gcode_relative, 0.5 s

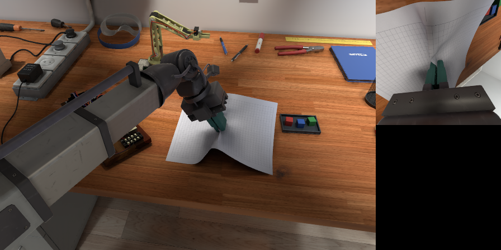R 608 -382 793, -2 -54 -84, -4 -84 54, 2. Camera 87 -398 1290, 70 13 -70, 17 -99 -2

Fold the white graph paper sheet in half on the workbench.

G91 G1 X-1.3 Y-29.2 Z44.7 A-19.6 B1.0 C1.2 S5.0
